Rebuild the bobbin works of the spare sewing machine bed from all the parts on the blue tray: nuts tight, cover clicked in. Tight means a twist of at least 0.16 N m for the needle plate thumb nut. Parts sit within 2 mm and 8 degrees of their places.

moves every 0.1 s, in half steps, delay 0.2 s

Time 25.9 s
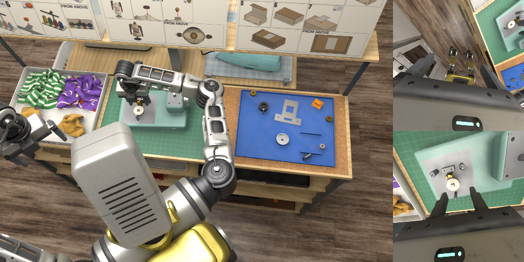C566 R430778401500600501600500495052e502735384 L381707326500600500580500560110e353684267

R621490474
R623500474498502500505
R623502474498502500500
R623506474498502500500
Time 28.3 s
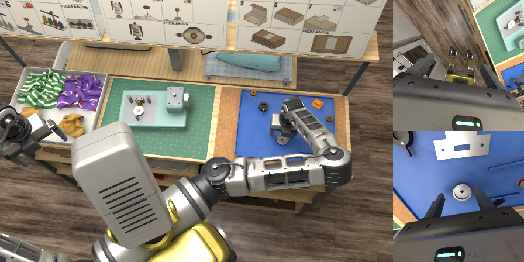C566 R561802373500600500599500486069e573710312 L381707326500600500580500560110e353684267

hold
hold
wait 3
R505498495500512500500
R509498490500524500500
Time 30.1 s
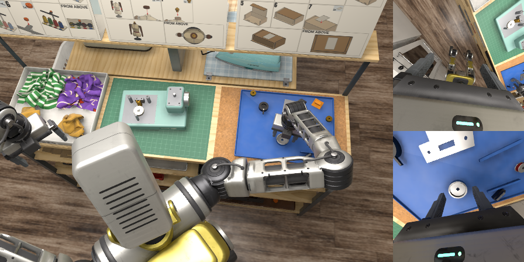C566 R563801370501600500594499467064e572709310 L381707326500600500580500560110e353685267

R500500500500564500500
R500500500502572500500e500500500
R500500500502564500500
R500502500500550500500
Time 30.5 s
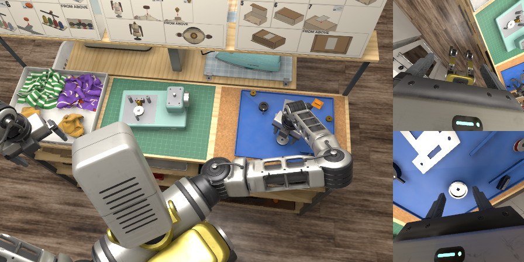C566 R563801371500600500571500430064e572708310 L381707326500600500580500560110e353684267

R500502500500528500500
hold
hold
hold
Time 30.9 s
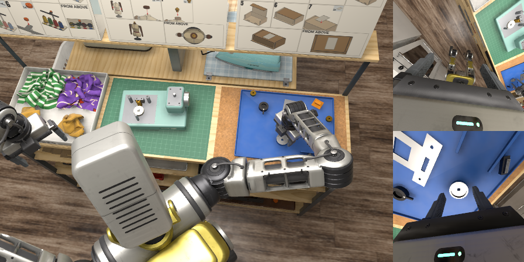C566 R563802371500600500553501415064e572708310 L381707326500600500580500560110e353684267

hold
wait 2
R500500500498512500500
R500500500498526500500
R500500498500536500500e500504500
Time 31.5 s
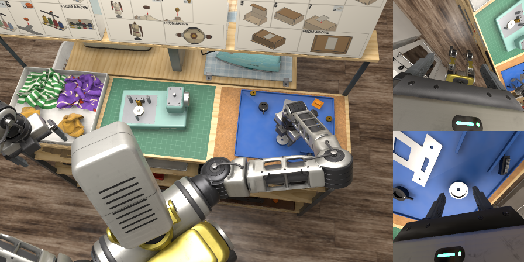C566 R563801371500600500550500413064e572708311 L381707326500600500580500560110e353684267

R500498498500542500500
R500498498500536500500
R500500500500526500500
R500500500500514500500
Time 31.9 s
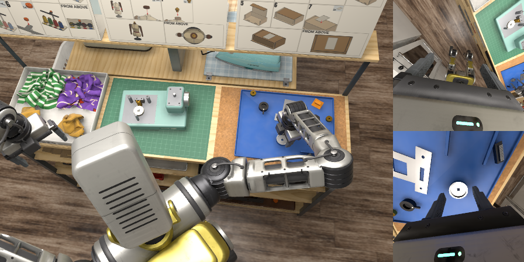C566 R563801370500600500524500403064e572707310 L381707326500600500580500560110e353684267

hold
hold
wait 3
R498508500500488500500
R498516500500476500500
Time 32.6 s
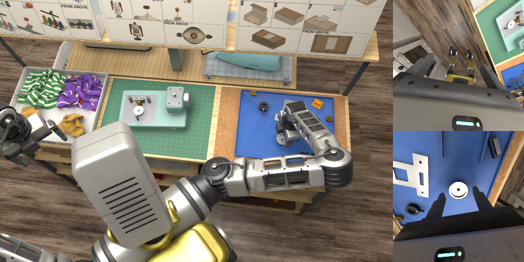C566 R563801370500600500518500402064e572707310 L381707326500600500580500560110e353684267

R500518500500474500500
R500518498500476500500
R500522500500484500500
R500522500e502512509
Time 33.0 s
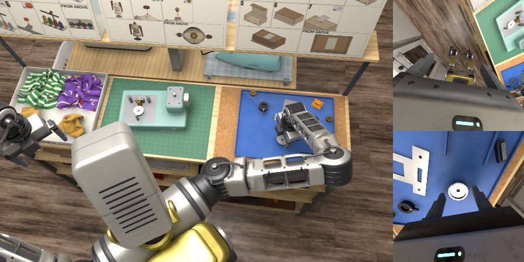C566 R563804370500600500533500406064e572708312 L381707326500600500580500560110e353684267

R500514500e501510502
hold
hold
R500498500500500500460
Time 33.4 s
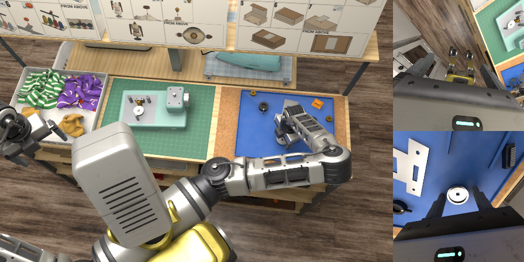C566 R563808370500600500538500407064e573710313 L381707326500600500580500560110e353685267

R500500500500500500460
R500500500500500500460
R500500500500500500490
R500500500500500500490
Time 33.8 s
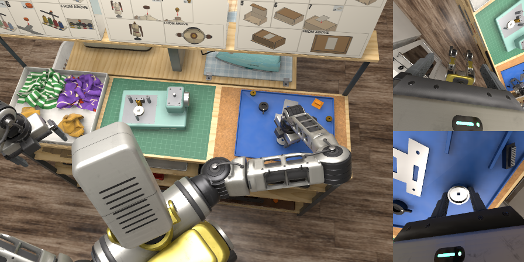C566 R563808370500600500538500407047e573710313 L381707326500600500580500560110e353684267

R500500500500500500490
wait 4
R500478500
R498454501500496500500
R487430503500486500500
R468420507498478500500e495478478
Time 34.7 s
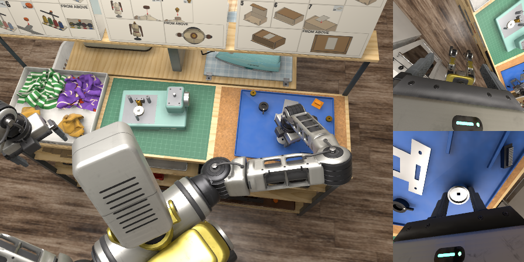C566 R563803370500600500539500408047e572708311 L381707326500600500580500560110e353685267

R428434516498472500500e497488503
R394458524500470500500e499500537
R376470528500470500500e500508560
R374472529500470500500e496514575
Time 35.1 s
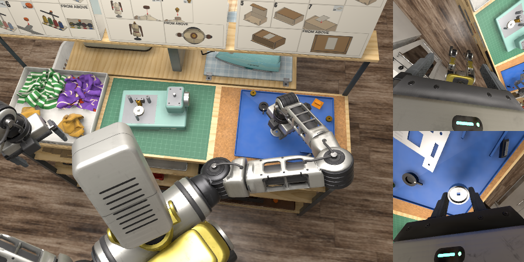C566 R545788374501600500558499419047e571705312 L381707326500600500580500560110e353684267

R374472527500470502500e492526584
R374470527500470502500e485538595
R374470527500470500500e477546605
R374470527500470500500
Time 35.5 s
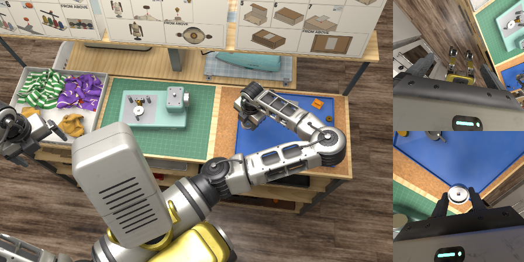C566 R521783380500600499573499432047e570711330 L381707326500600500580500560110e353684267

R374472527500470502500
R376472528500470502500
R374476529500470500500
R372482529500470500500
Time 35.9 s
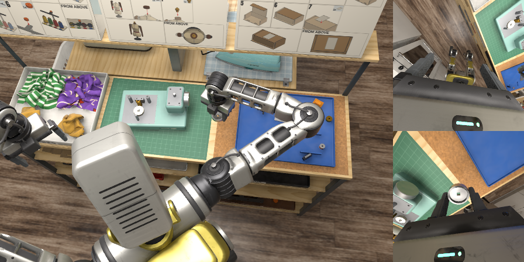C566 R490776387501600499588499453047e558723356 L381707326500600500580500560110e353684267

R370488528500470502500
R372494529501470502500e380536572
R372498527502468500500e377520559
R372502527502468500500e372518545
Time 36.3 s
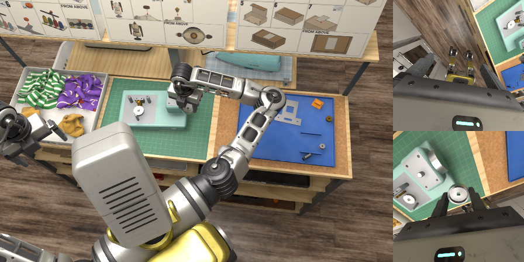C566 R466774392501600499596499471047e534735376 L381707326500600500580500560110e353684267

R374508527501470502500e375512532
R379514526501472502500
R387524524501474502500
R398536523501474502500
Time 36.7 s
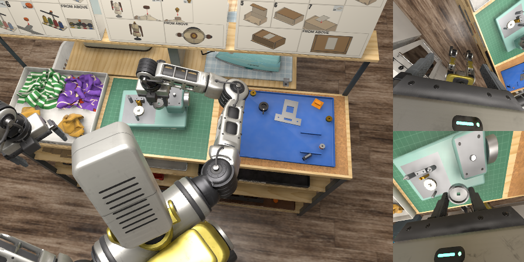C566 R438775398501600499600499493047e506737383 L381707326500600500580500560110e353684267

R424548519502480500500
R450556513502486500500
R476558507
R493552504
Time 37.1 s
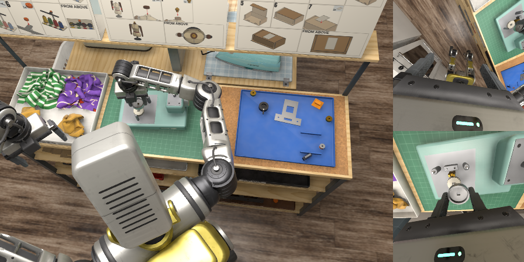C566 R421785402501600500600499509047e489739382 L381707326500600500580500560110e353684267

R501532502
hold
hold
hold
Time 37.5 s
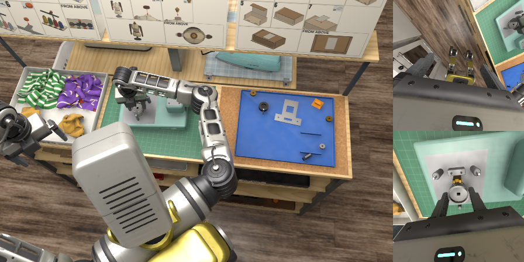C566 R420792402501600500600499509047e489742382 L381707326500600500580500560110e353685267

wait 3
R500502500500498500500
R498506500500494502500
R499508498500492502500
R500508498
R500508500
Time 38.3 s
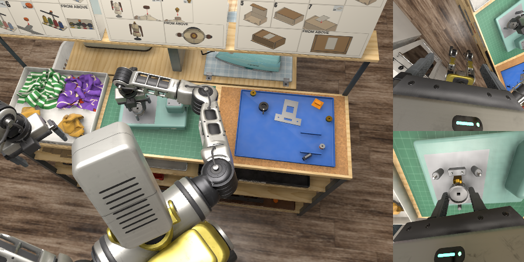C566 R420793402500600500599500513047e489743382 L381707326500600500580500560110e353685267

R500510502
R500508500
hold
hold
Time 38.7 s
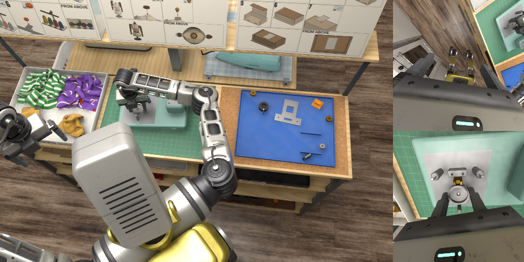C566 R420795402500600500599500513047e489744381 L381707326500600500580500560110e353685267

hold
R500500500500500500515
R500500500500500500507
hold
hold
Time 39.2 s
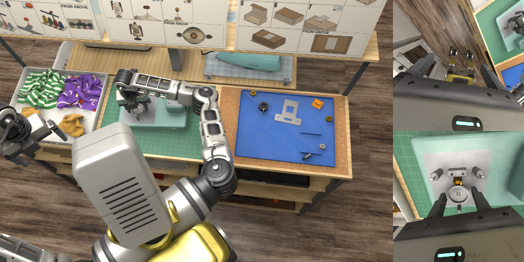C566 R420795402500600500599500513054e489744381 L381707326500600500580500560110e353685267

R500490500
R500470500
R508446500
R524424502500502500500
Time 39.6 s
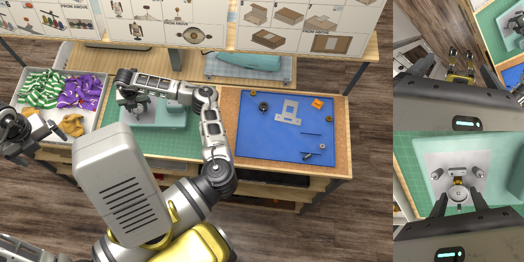C566 R420792402500600500599500514054e489742382 L381707326500600500580500560110e353685267

R555422501500504500500
R590438501500506500500
R617458501500508500500
R627474502498508500500
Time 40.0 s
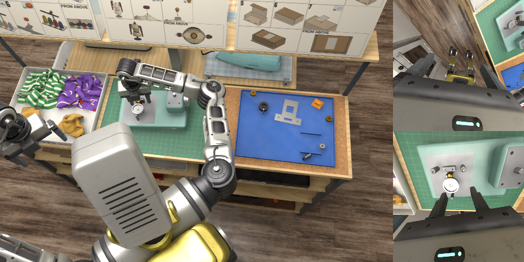C566 R432777402499600500599501511054e500737384 L381707326500600500580500560110e353685267

R631488501499508498500
R631496501499508498500
R631502501498508500500
R631506503498508500500
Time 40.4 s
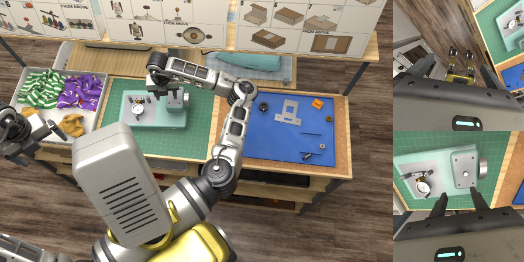C566 R460773403500600500600500505054e526734379 L381707326500600500580500560110e353685267

R631514501500508498500
R630520500500508498500
R627528502498508500500
R625536503498508500500
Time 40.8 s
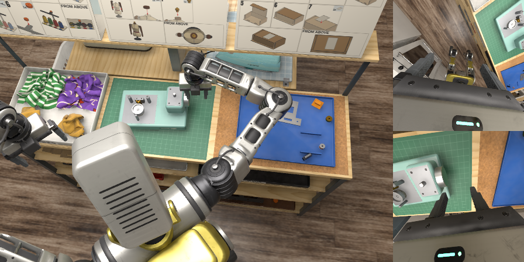C566 R491776403500600500600500498054e549729365 L381707326500600500580500560110e353685267

R625538501500508500500
R625538501500508498500
R623538501500508498500
R623540503500508500500
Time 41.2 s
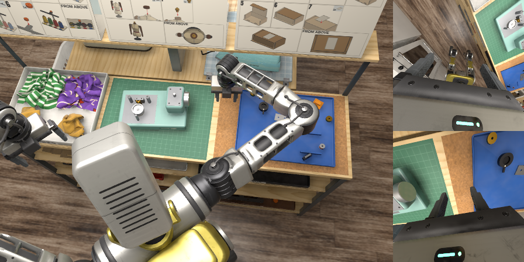C566 R515784403500600500600500493054e563719349 L381707326500600500580500560110e353685267

R618542504500508500500e518480461
R610546506500508500500e512496474
R584550512502506499500e504502493
R546552515
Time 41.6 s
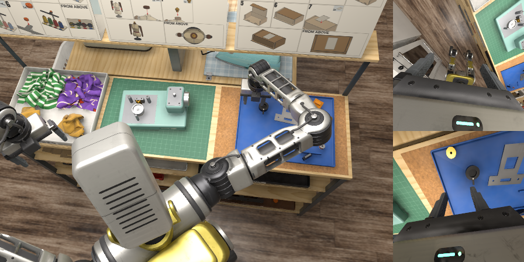C566 R544794404499600500599500486054e567715341 L381707326500600500580500560110e353684267

R518540512
R502518507
hold
hold
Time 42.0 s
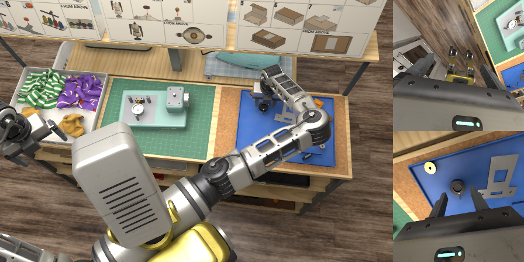C566 R547801406500600500599500486054e566716343 L381707326500600500580500560110e353684267

R500500500
hold
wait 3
R501512504498500501500
R500524508
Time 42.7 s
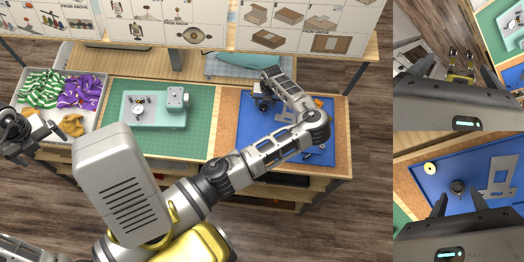C566 R547801406500600500599500486054e566716343 L381707326500600500580500560110e353684267

R500526508
R501520504
R500512500
hold
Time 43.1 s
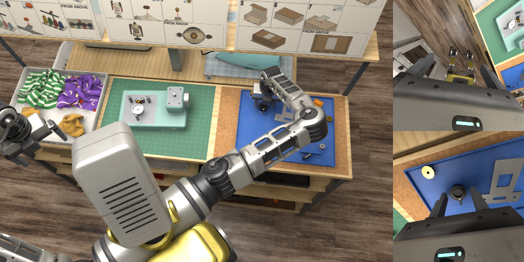C566 R548806407500600499599500486054e565718346 L381707326500600500580500560110e353684267

hold
R500498500500500500460
R500498500500500500460
R500500500500500500460
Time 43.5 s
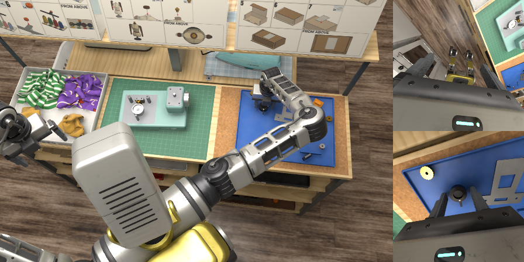C566 R548807407500600499599500486042e564718346 L381707326500600500580500560110e353684267

R500500500500500500490
R500500500500500500490
R500500500500500500490
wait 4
R500478498502506500500
R499452494502516499500
R489430485502536500500
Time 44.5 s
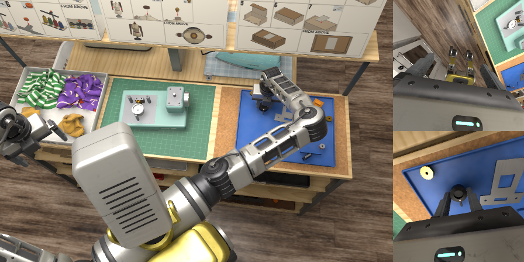C566 R548806407500600499599500485038e565717345 L381707326500600500580500560110e353684267

R470422478500558500500
R434436484498570501500
R401456493498574501500
R385466497498576500500e488524534
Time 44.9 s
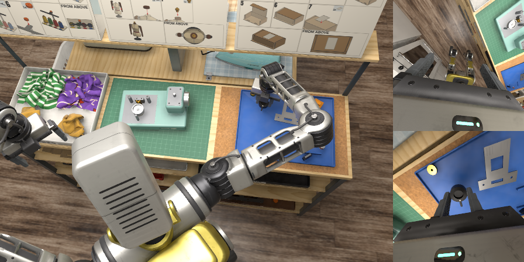C566 R543791404500600501589500454038e567713340 L381707326500600500580500560110e353684267

R381468498500576500500e481534545
R381466498500576502500
R381468498500578502500
R381468498500578502500
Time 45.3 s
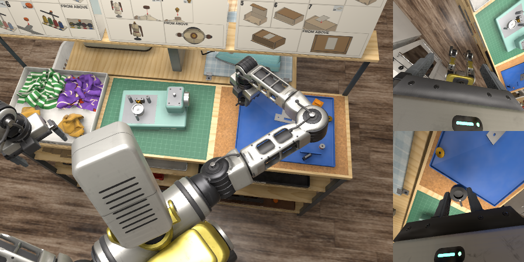C566 R518783403501600501550500414038e563719350 L381707326500600500580500560110e353685267

R381468498500576500500
R381472498500576500500
R379478498500578502500
R379486498500578502500e406532566
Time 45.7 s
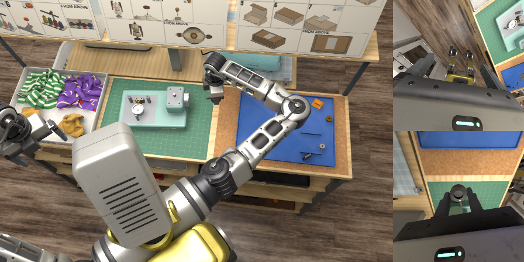C566 R489775403500600501488501401038e550729365 L381707326500600500580500560110e353684267

R377492497500576500500e397526560
R377496499500576500500e393522551
R377500499500578500500e389516541
R377502497500576500500e394498532
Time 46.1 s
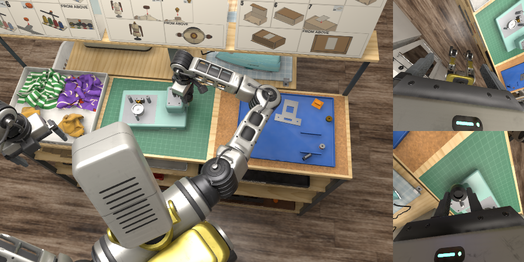C566 R462773403500600500436500423038e528736378 L381707326500600500580500560110e353684267

R379506498500574502500
R387514500501572502500
R396526498502568500500
R412536499502560500500
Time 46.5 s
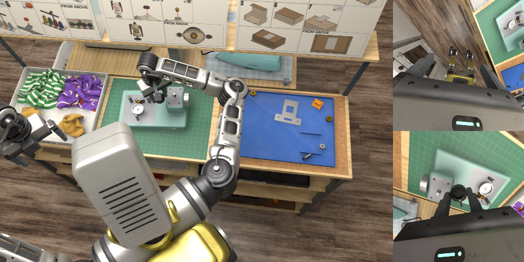C566 R439774402500600500407500463038e504736384 L381707326500600500580500560110e353684267

R432544500500548502500
R463550501500528502500
R485548501
R498530500
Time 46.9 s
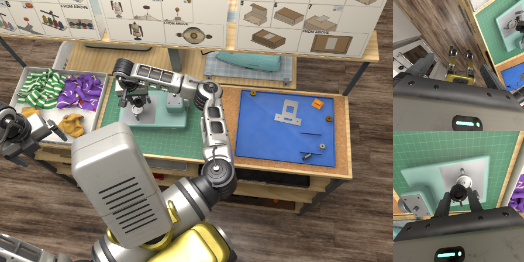C566 R421784402500600500400500504038e489740382 L381707326500600500580500560110e353684267

R500510500
hold
hold
hold
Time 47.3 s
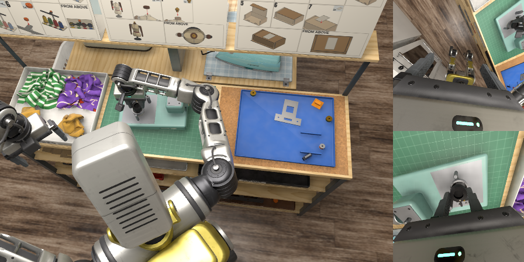C566 R421787402500600500400500504038e489742382 L381707326500600500580500560110e353684267

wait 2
R500502500
R500506500
R498510500
R498510500500502500500
R498510501
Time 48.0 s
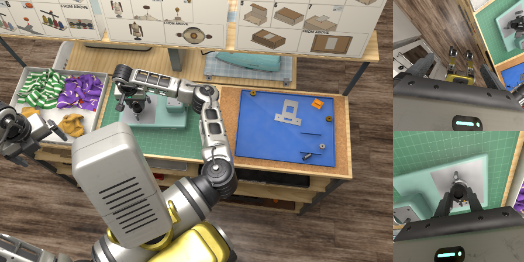C566 R421789402500600500400500504038e489742382 L381707326500600500580500560110e353684267

R500510502
R500510500
R500510500
R500508500
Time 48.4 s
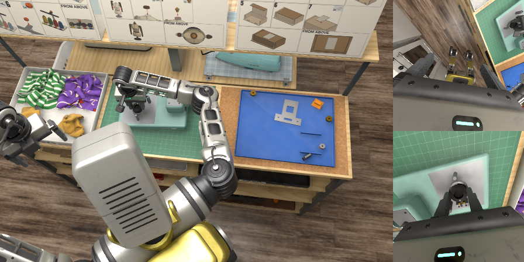C566 R420791402500600500400500505038e489743381 L381707326500600500580500560110e353684267

hold
hold
hold
R500500500500500500514
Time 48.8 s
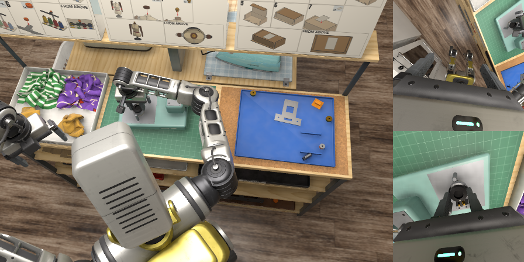C566 R420792402500600500400500505038e489743381 L381707326500600500580500560110e353684267

R500500500500500500507
hold
hold
hold
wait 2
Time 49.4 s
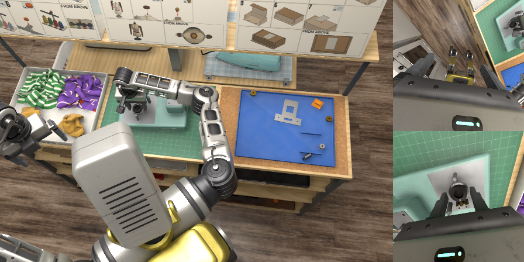C566 R420792402500600500400500505052e489743381 L381707326500600500580500560110e353684267

hold
R500490500
R500470500
R515450497
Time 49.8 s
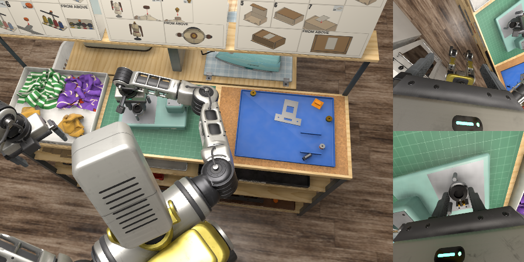C566 R420792402500600500400500505045e489743381 L381707326500600500580500560110e353684267

R537436492
R567436485500500500503
R595446480500502500500e597470507
R615462476498502500495e613472498
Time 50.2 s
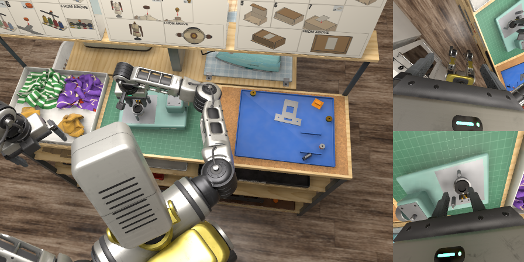C566 R426780401500600501400500505045e497739383 L381707326500600500580500560110e353684267

R623478474e619482485
R626492473499502498500e624486472
R626498473
R626502473498502500500
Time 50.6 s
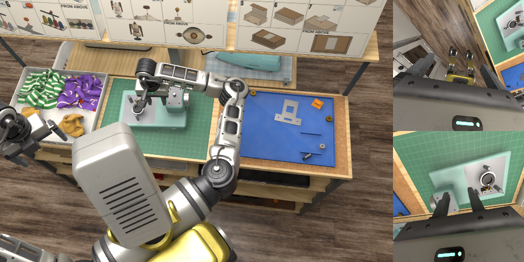C566 R450773396500600501400499506043e523734380 L381707326500600500580500560110e353685267

R626504473498502500500
R626508473498502500503
R626512473
R625516475500502500495
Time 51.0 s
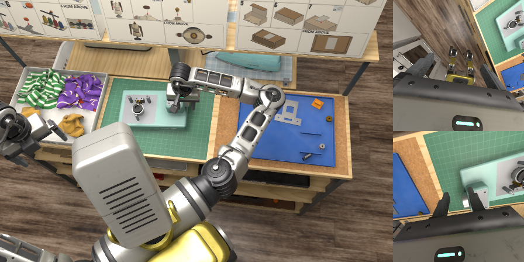C566 R481774389500600500400500508046e549728366 L381707326500600500580500560110e353685267

R623518474
R621520474499502498500
R623520474499502498500e548458386
R623520474500502500500
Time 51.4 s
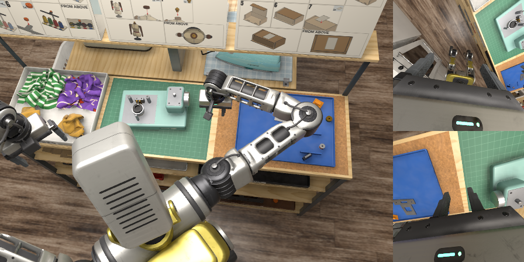C566 R505777384499600500400499509041e567716341 L381707326500600500580500560110e353685267

R623522474500502500500
R623522474500502498503
R623520474500502498500
R623520474500502500494e501492426
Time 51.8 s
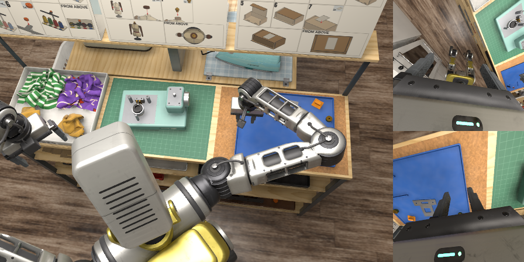C566 R532782378500600500401500511043e572709318 L381707326500600500580500560110e353684267

R623520474500502500500e500504438
R623520474e500506451
R623520476500502498500e499506463
R623520474e500512475
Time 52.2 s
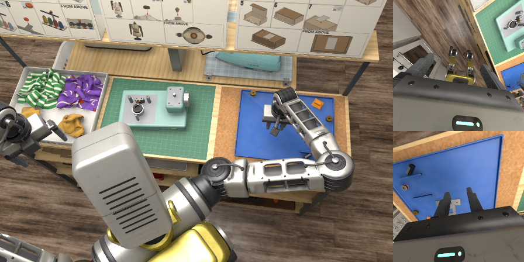C566 R559786372499600500401499512038e572708304 L381707326500600500580500560110e353684267

R623520474500502498500e502518484
R617524475500502500503e503520495
R610530477e505530503
R584538483500502498497
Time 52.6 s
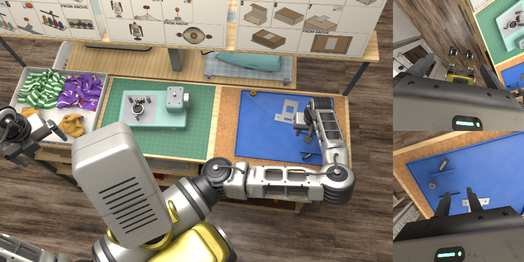C566 R586791366499600500401499514038e572712300 L381707326500600500580500560110e353684267

R545548492
R516540500
R504518501
hold
